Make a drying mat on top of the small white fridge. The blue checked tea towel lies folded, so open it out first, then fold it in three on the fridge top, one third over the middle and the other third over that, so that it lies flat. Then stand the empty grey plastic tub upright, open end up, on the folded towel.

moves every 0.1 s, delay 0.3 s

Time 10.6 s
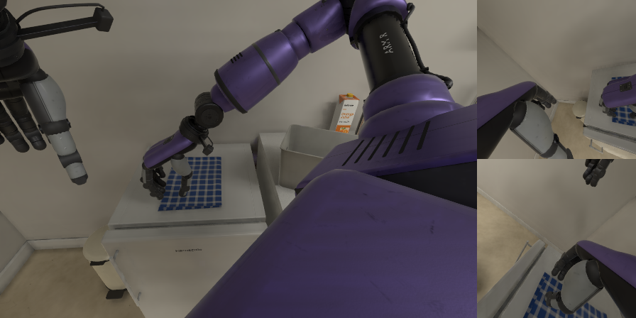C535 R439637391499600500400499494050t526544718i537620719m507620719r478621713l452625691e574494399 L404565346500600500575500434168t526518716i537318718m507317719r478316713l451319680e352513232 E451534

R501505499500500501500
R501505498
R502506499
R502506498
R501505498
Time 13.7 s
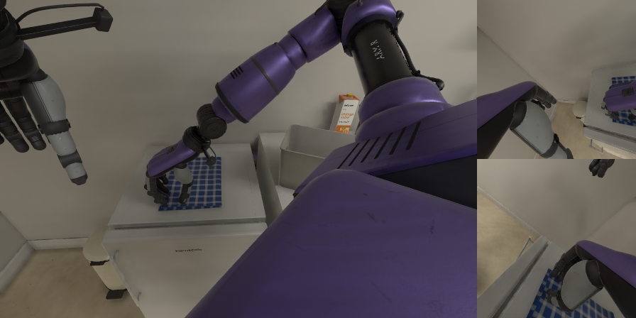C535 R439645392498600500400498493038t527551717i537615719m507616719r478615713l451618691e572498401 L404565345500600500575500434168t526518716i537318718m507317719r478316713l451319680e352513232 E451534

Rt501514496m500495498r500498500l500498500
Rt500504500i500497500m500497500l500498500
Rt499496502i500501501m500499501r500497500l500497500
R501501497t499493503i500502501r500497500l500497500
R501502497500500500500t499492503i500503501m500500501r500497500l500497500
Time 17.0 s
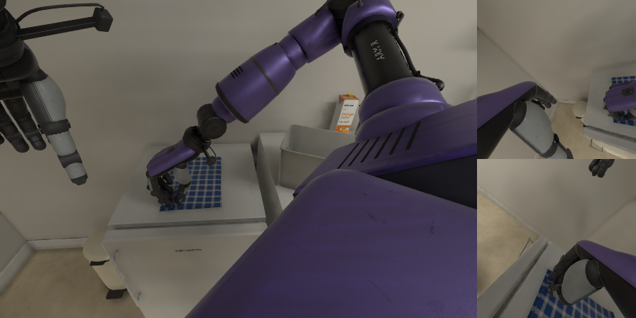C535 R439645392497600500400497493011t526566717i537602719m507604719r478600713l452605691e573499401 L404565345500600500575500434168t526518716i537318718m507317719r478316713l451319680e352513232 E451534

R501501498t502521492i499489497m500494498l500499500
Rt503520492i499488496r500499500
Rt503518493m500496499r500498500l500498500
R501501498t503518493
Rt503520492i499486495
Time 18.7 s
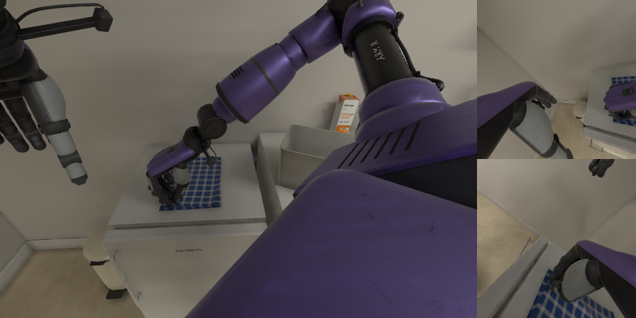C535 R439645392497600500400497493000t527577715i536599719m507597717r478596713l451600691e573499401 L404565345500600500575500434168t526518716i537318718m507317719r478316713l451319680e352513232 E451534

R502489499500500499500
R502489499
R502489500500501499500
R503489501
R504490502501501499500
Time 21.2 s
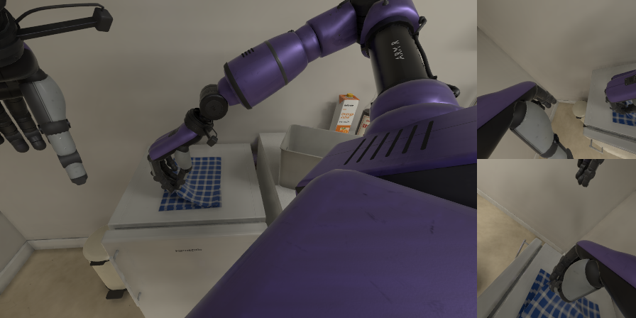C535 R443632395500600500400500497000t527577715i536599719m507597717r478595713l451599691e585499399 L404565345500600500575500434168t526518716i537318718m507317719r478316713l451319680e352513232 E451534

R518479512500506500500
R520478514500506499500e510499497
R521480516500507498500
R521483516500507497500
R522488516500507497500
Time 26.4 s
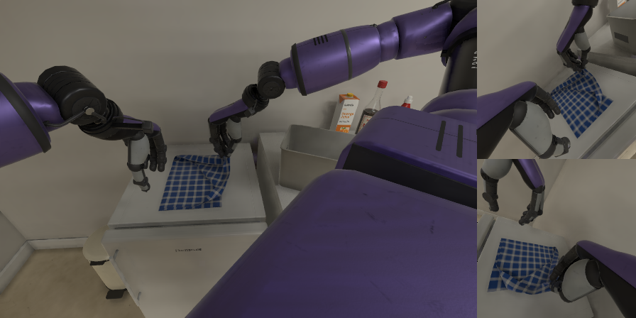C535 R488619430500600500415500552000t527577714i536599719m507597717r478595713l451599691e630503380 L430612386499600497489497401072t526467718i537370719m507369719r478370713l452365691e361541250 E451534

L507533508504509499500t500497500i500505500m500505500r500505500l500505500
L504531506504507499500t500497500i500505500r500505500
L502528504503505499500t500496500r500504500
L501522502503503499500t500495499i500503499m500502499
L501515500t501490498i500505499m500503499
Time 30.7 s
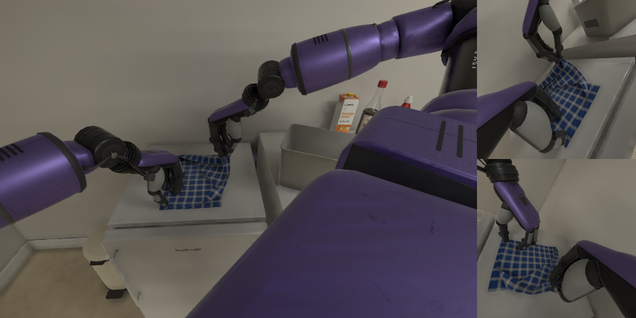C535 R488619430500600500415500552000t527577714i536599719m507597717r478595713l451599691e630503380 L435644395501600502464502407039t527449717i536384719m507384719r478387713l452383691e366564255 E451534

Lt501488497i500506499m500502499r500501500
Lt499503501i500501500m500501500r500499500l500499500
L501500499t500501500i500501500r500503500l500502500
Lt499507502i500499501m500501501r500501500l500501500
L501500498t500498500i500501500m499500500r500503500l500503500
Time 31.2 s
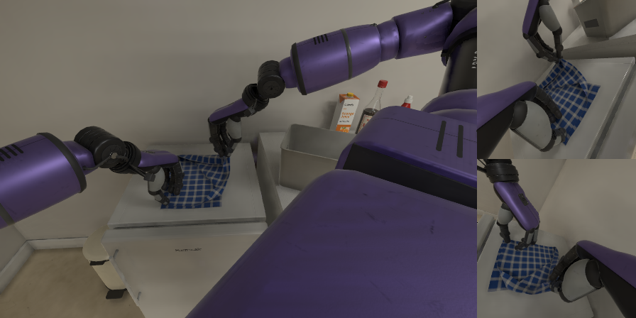C535 R488619430500600500415500552000t527577714i536599719m507597717r478595713l451599691e630503380 L435644396501600502464502407027t527441715i536389718m507386718r478387713l452384691e366564255 E451534

L501500498t501490498i500505499m500502499
Lt501486497i500507498m500503499r500502500l500502500
Lt501491498i500504499r500502500
L501500499t500499500r500502500l500502500
Lt499504502i500499501r500502500l500502500
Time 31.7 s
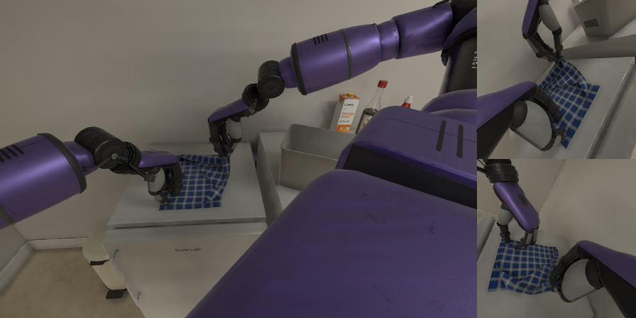C535 R488619430500600500415500552000t527577714i536599719m507597717r478595713l451599691e630503380 L435645395501600502464502407019t527436715i536393718m507388718r478390713l452387691e366564255 E451534

L500500499t499506502i500498501m500500501l500502500
Lt499506502r500502500l500502500
L501501499m500501501l500502500
Lt500505501
Li500499501
L500500498t500505501r500498500l500498500
Lt500503501i500498500r500501500l501500500
Lt500499500i500501499m500501499l500501500
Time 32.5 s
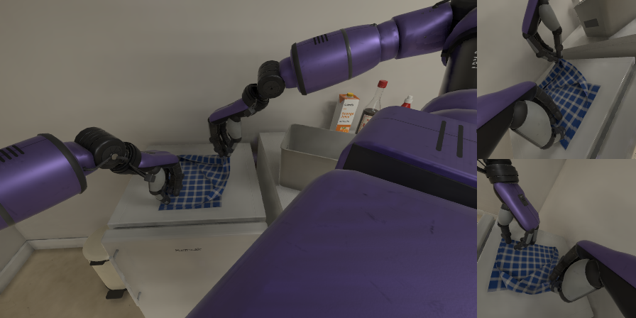C535 R487619430500600500415500552000t527577714i536599719m507597717r478595713l451599691e630503380 L435645396501600502464502407021t527439716i536392718m507391719r478394713l452391691e366564255 E451534

Lt500495499i500503499m500502499
Lt500494499
Lt501489497i500506499m500503499
L501500499t502485495i500508498m500505499
Lt502481493i500510497m500506498r500501500l500501500
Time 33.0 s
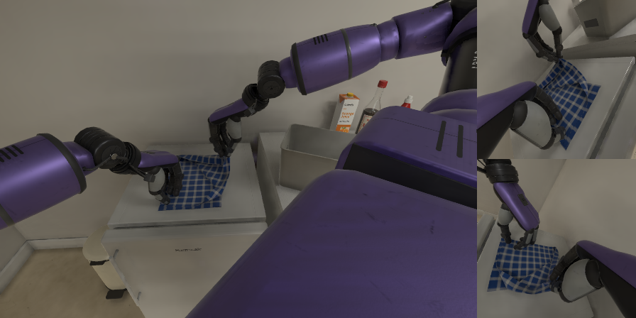C535 R487619430500600500415500552000t527577714i536599719m507597717r478595713l451599691e630503380 L435645395501600502464502407018t527437716i536393718m507392718r478395713l452391691e366564255 E451534

Lt501487496m500505499
L501500499t500494499r500502500l500502500
Lt500498499i499504499r500502500l500502500
L501500499t500500501i499503500r500503500l500502500
L501500499t499504502i500501500m500499501l500502500
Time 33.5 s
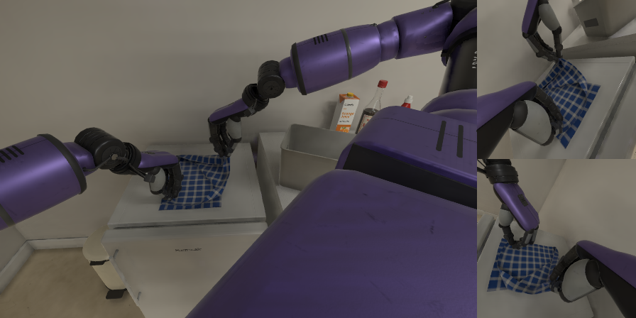C535 R488619430500600500415500552000t527577714i536599719m507597717r478595713l451599691e630503380 L435645395501600502464502407000t528420711i537400716m507399717r478396713l452392691e366564255 E451534

Lt499506503i500499501
Lt499507503m500499502r500501500l500502500
Lr500501500
Lm500500501r500502500l500502500
Lt500497499i500502500m500501500r500502500
hold
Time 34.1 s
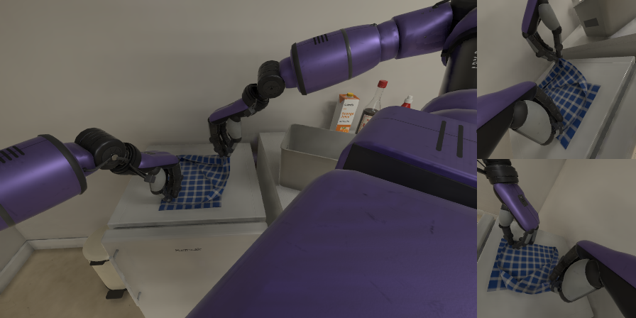C535 R488619430500600500415500552000t527577714i536599719m507597717r478595713l451599691e630503380 L435645396501600502464502407002t527428715i536400718m507399718r478400713l452397691e366564255 E451534

Lt501491497i500505499m500503500l500501500
L501500498t501487496i500507498m500504499r500501500
Lt502483494i500509497m500505499l500501500
Lt502484494i500510497m500504499r500502500l500501500
Lt502484494i499511496m500504499l500502500
Li499512496m500504499r500502500l500502500
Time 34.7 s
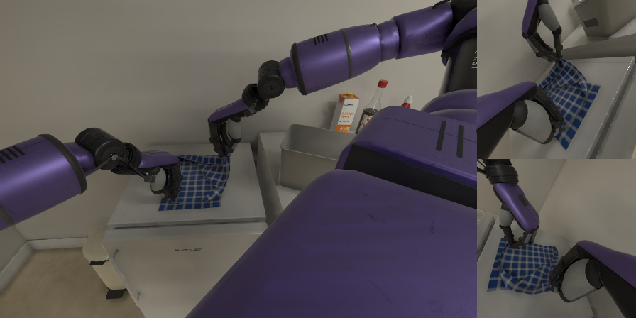C535 R488619430500600500415500552000t527577714i536599719m507597717r478595713l451599691e630503380 L435645396501600502464503407000t528421713i536403718m507403717r478402713l452399691e366564255 E451534

Lt502484494i499513496l500502500
Lt502484493m501504498r500502500
Lt502483493i499514495m501504498l500501500
Lm500505498l500501500
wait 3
Lr500501500l500501500
L501499498
L500498499
L500496499
L500493499
L501490498499499501500
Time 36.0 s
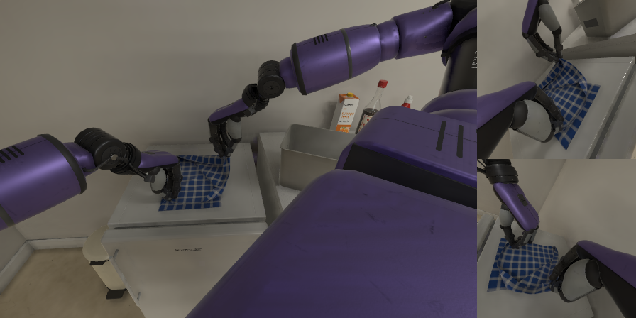C535 R488619430500600500415500552000t527577714i536599719m507597717r478595713l451599691e630503380 L435645395501600502464502407000t528419713i537403718m507407717r478407713l452403691e366564255 E451534

L501487498m501503499
L501486498500499500500
L500486498500499500500t502483493
L499486498499498501500
L500486497499498501500
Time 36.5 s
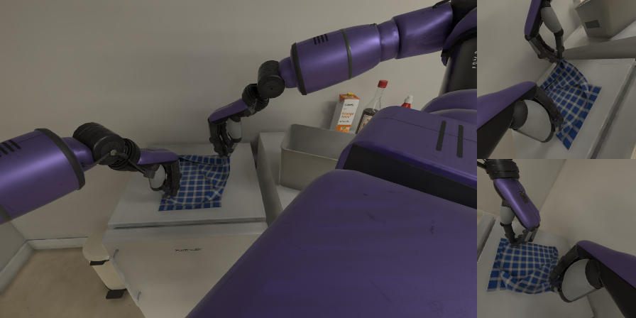C535 R487619430500600500415500552000t527577714i536599719m507597717r478595713l451599691e630503380 L435640395501600501465501406000t527419713i537403718m507410716r478407713l452403691e366561255 E451534

L501486496499498500500
L500488497499498500500
L499489498
L502503498500501500500t499508504i500502501m499499503r500504500l500505500
Lr500501500l500501500
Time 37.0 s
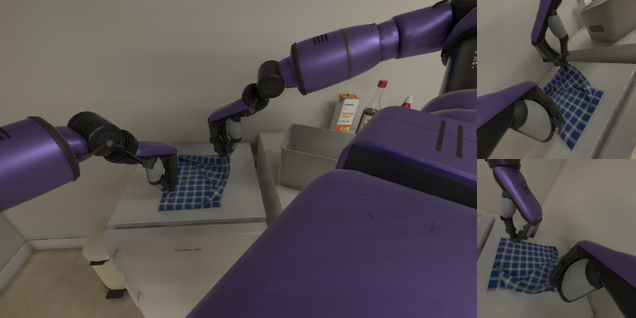C535 R488619430500600500415500552000t527577714i536599719m507597717r478595713l451599691e630503380 L434634394500600501469501405000t527419713i537403718m508410716r478407713l452403691e365556255 E451534

L501505499t499507503i500504500
R502499499 Lt500503501
Lt502490497i500507498m501503499
Lt503478491i499512495m501506497
Lt504471488i499515494m501508496
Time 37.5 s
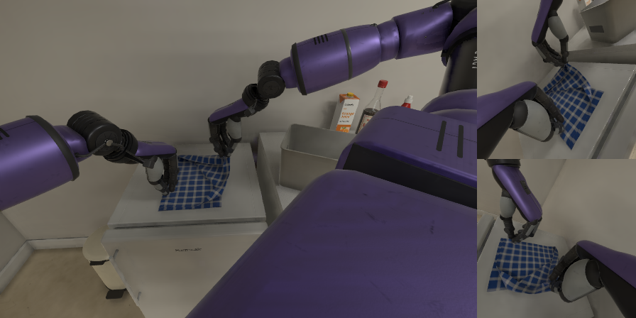C535 R488619430500600500415500552000t527577714i536599719m507597717r478595713l451599691e630503380 L434634394500600501468501405000t526427717i537405720m507408719r478408712l452405691e365556255 E451534

hold
hold
hold
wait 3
L503500501501500500500t503476490i498514494m500505497
L504501503t502486494i498510496m500502498r500498500l500498500
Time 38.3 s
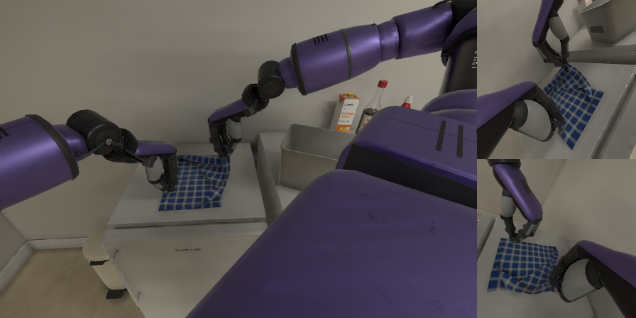C535 R488619430500600500415500552000t527577714i536599719m507597717r478595713l451599691e630503380 L434634394500600501468501405000t526423716i537406719m508411718r478408713l452404691e365557255 E451534

L505502503t501508500i499495500m500492500r500489500l500489500
L505502503501501500500t500511502i500497500m500492501r500494500l500494500
L505502502t500518503i500489501m500491501r500489500l500489500
L504503501t500522502i500483501m500483501r500487500l500487500
L503503501501500499500t500525501i500483500m500484500r500478500l499480500
L502504501t500518500i500483500m500479501r500485500l501484500
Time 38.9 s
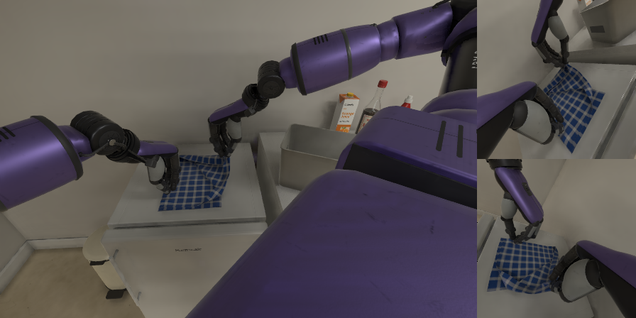C535 R487619430500600500415500552000t527577714i536599719m507597717r478595713l451599691e630503380 L436635396501600501468501405000t526429716i536403719m507404718r478400712l452396691e367558256 E451534

L501504500501499500500r500490500l501489500
L502505500
L502505500501500500500
L502504500
L501502499
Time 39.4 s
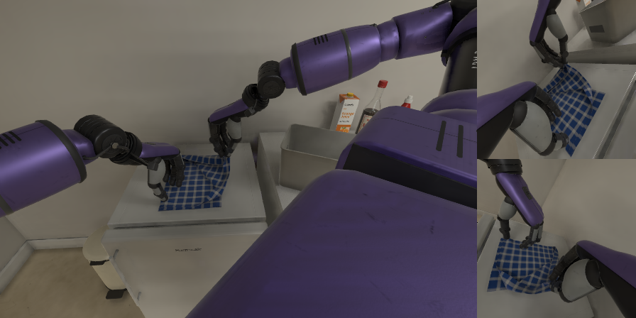C535 R488619430500600500415500552000t527577714i536599719m507597717r478595713l451599691e630503380 L437638397501600502468503405056t526459718i536377720m507377719r478376712l452372691e368560256 E451534

hold
hold
hold
hold
L501499499
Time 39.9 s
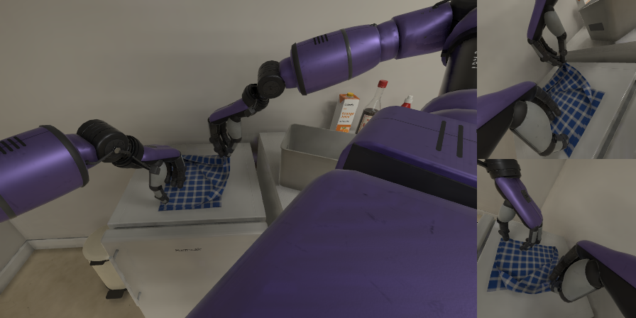C535 R488619430500600500415500552000t527577714i536599719m507597717r478595713l451599691e630503380 L437640397502600503467503406058t526460718i536376720m507376720r478375713l452371691e368561256 E451534

L500501499
L500503499
L500505499
L500505499
L501504499
L501504499
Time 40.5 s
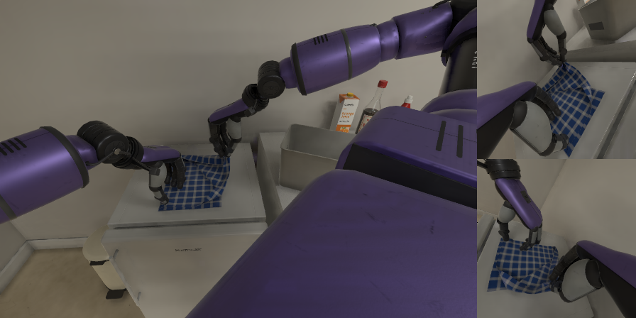C535 R488619430500600500415500552000t527577714i536599719m507597717r478595713l451599691e630503380 L437641398501600503467503406058t526460718i536376720m507376720r478375713l452371691e368562256 E451534

L501505499
L500505499
L500505499501500501500
L501499498500500500500
L502499498500500500500
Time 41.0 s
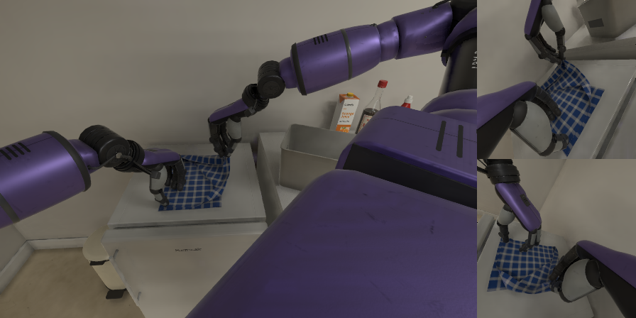C535 R488619430500600500415500552000t527577714i536599719m507597717r478595713l451599691e630503380 L437644398501600503467503406058t526460718i536376720m507376720r478375713l452371691e368563256 E451534

hold
hold
hold
hold
hold
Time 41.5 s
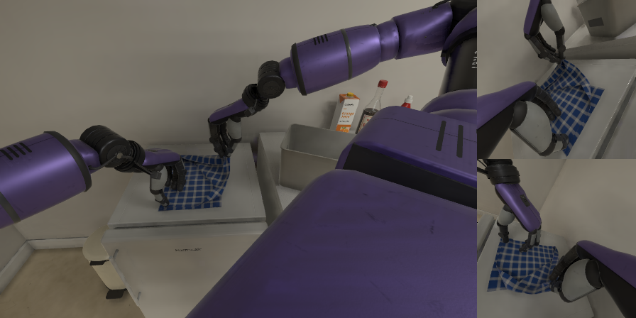C535 R487619430500600500415500552000t527577714i536599719m507597717r478595713l451599691e630503380 L437644398501600503467503406058t526460718i536376720m507376720r478375713l452371691e368563257 E451534

hold
Lt501499500i500501500m500502500r500501500l500502500
R502499499 L501500499
Lt501497500i500501500m500501500r500506500l500507500
L501500499t500492499i500503499m500501499r500506500
L501500499501500500500t500498500i500501500m500501500
Lt500492498i500505499m500503499r500503500l500502500
L501500499t500500501i500501500m500502500r500499500l500498500
L501501499t500496500i500502500m500501500r500501500l500501500
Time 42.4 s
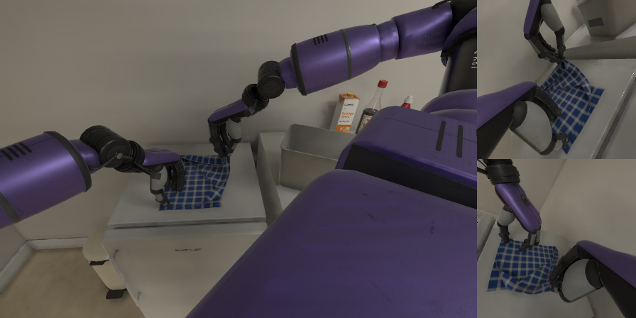C535 R487619430500600500415500552000t527577714i536599719m507597717r478595713l451599691e630503380 L437644398501600503467503406050t526455717i536379719m507378719r478381712l452378691e368563256 E451534

Lt501490498i500505499m500502499r500502500l500502500
Lt500503500i501500500m500501500r500498500l500499500
L501500499t500503501m500499501r500501500l500502500
Lt500500501i500499501m500499501r500502500
Lt500503501i500499501
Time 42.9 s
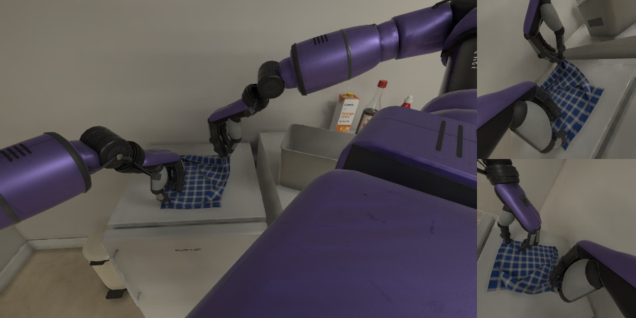C535 R487619430500600500415500552000t527577714i536599719m507597717r478595713l451599691e630503380 L437644398501600503467503406039t527448716i537384718m507381718r478383712l452379691e368563256 E451534

Lt500494498i500504499m500503499r500502500l500502500
Lt500502500i500503500m500503500r500499500l500499500
L501501499t500498500i500502500m500501500r500501500l500501500
Lt501492498i500504499m500501499
Lt501484497i499508498m500503499r500502500l500502500
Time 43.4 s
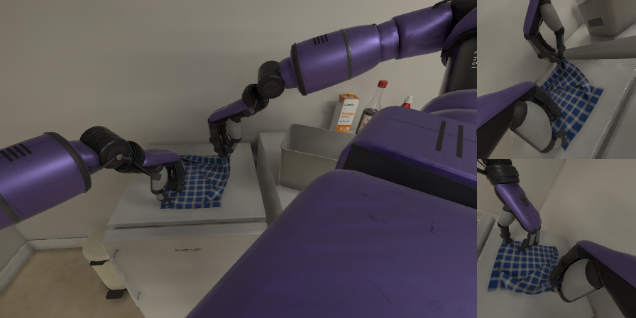C535 R487619430500600500415500552000t527577714i536599719m507597717r478595713l451599691e630503380 L437644398501600503467503406038t526448716i537384719m507382719r478385712l452382691e368563256 E451534

Lt500505501i500499500m500499500l500502500
Lt500503501i500500501m500501500r500502500l500502500
Lt499509503i500498502m500500501r500501500l500501500
Li500501501m500503501
Lm500504500
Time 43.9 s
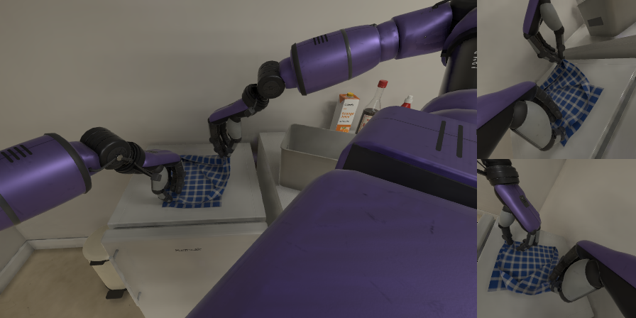C535 R488619430500600500415500552000t527577714i536599719m507597717r478595713l451599691e630503380 L437644398501600504467504406030t527442715i537388718m507383718r478387712l452383691e368563256 E451534

Lt500499500i500504499m500501500r500504500l500504500
Lt501493498i500506498m500501499
Lt500502500i500501500m500499500r500502500l500502500
Lt500497499i500501500m500502500r500502500l500502500
Lt499503502i500499501m500501501r500500501l500499500
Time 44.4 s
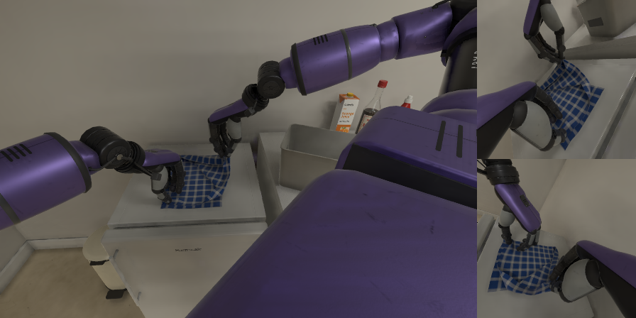C535 R487619430500600500415500552000t527577714i536599719m507597717r478595713l451599691e630503380 L437644398501600503467503406028t527443717i537391719m507387719r478391712l452387691e368563256 E451534

Li500501500m500504500r500499500l500499500
Lt500501500i500501500m500501500r500502500l500502500
Lt501489497i500508498m500504499r500504500l500505500
Lt500502500i500500501m500502500r500499500l500499500
Lt499505502i500498501l500497500
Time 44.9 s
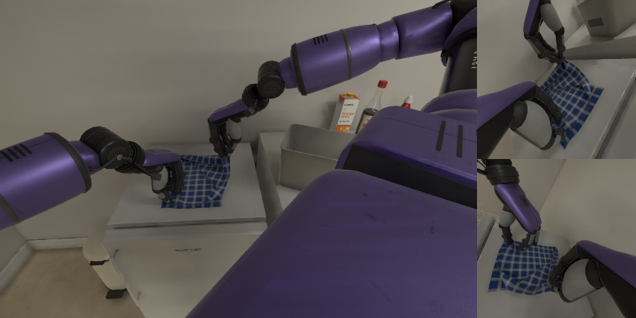C535 R487619430500600500415500552000t527577714i536599719m507597717r478595713l451599691e630503380 L437644398501600503467504406025t527442717i537392719m507390719r478391713l452388691e368563256 E451534

Lt499509503i500496501
Lt499508502
hold
Lt500505501
hold
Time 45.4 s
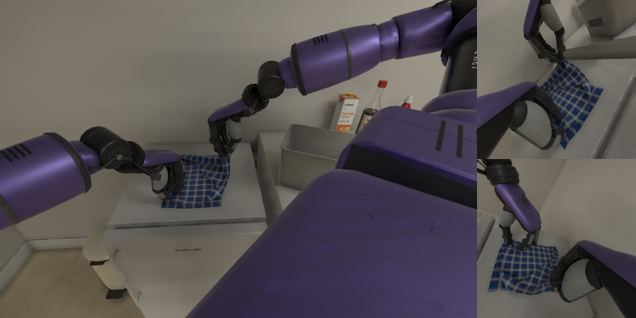C535 R487619430500600500415500552000t527577714i536599719m507597717r478595713l451599691e630503380 L437644398501600504467504406026t526444718i537392720m507392719r478391713l452387691e368563256 E451534

Lt501499500i500501500r500506500l500506500
Lt501493499i500503499m500501500
Lt500498500i500501500m500500501r500504500l500503500
Lt501492498i500504499m500502500r500502500l500501500
Lt500499500i500501500r500498500l500498500
Lt500496499i500502499r500501500l500502500
Lt500501501i500500501m500502500r500499500l500500499
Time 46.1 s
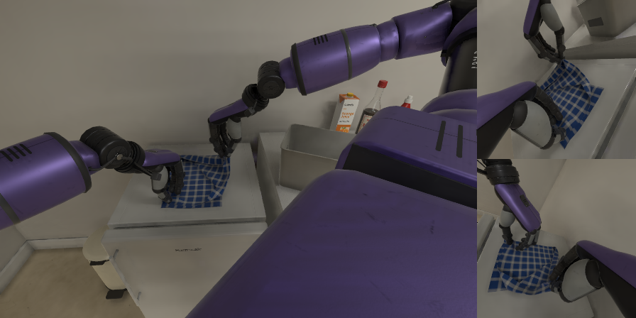C535 R487619430500600500415500552000t527577714i536599719m507597717r478595713l451599691e630503380 L437644398501600503467503406022t526441717i537394719m507392720r478396713l452393691e368563256 E451534

Lt500496499i500501500r500503500l500503500
Lt501487496i500507498m500504498
Lt500501500i500501500m499500500r500502500
L501500499t500497500i500502500m500501500r500502500l500502500
L501500499t501489497i500506498m500503499
Lt502478493i499512496m500506498
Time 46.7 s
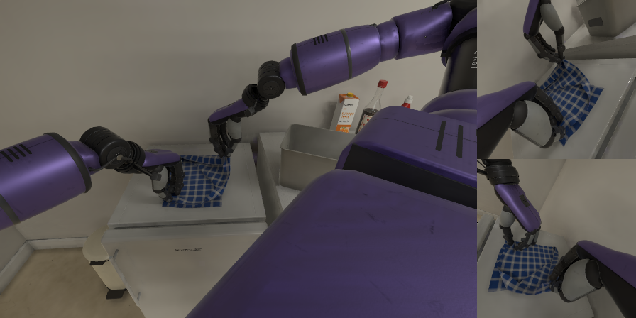C535 R487619430500600500415500552000t527577714i536599719m507597717r478595713l451599691e630503380 L437645398501600503467504406006t527431715i537400718m507397718r478398713l452395691e368563256 E451534

Lt502485494r500502500l500501500
L501500499t501491497i499507498l500502500
Lt501495499i500506499m500501501r500502500
Lt501498500i500504499m500499501
L500501499t501501501r500502500l500502500
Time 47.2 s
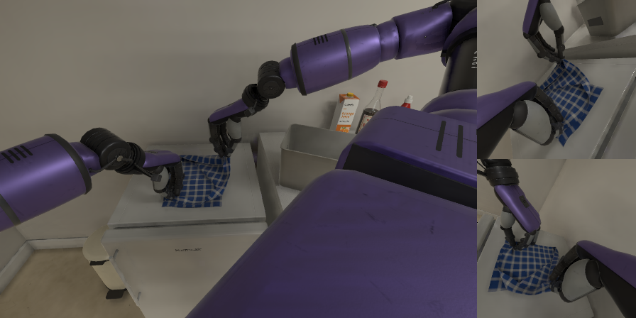C535 R487619430500600500415500552000t527577714i536599719m507597717r478595713l451599691e630503380 L437645398501600504467504406000t527424713i536401718m507402717r478401713l452398691e368564256 E451534

Lt500503501i500502500m500499501
Lt500505502i500501500
Lr500501500
Ll500501500
Lt501500500i500502500m500500501r500501500
Lt501495499i500504499m500501500
Lt501488496i500508498m500503499
Lt502478492i499513496m500506498r500501500l500501500
Lt503478491i499514495
Lt503478491i499515494m501505498r500502500l500502500
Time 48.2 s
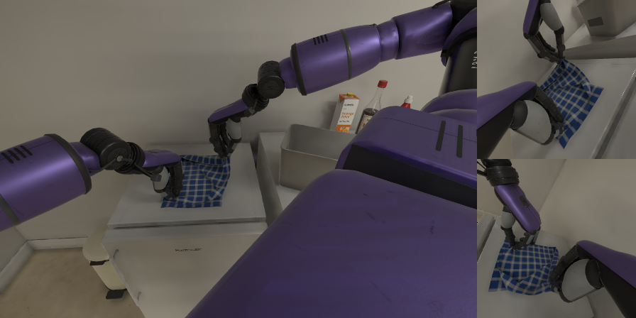C535 R487619430500600500415500552000t527577714i536599719m507597717r478595713l451599691e630503380 L437645398501600504467504406000t527426715i537403719m507403718r478405713l452401691e368564256 E451534

hold
L501501499
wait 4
L501499498
L502498498
L502496499
L502493499
